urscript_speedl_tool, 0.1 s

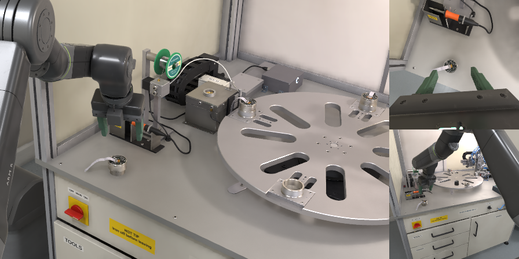R -126 714 1194, 4 94 35, 99 1 -14, 72. Camera 838, 3 50 86, 100 -6 0

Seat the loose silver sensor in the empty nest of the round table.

speedl(in_tool([-0.010, -0.042, 0.039, -0.26, -0.04, 0.67]), a=5)
rq_move(87)
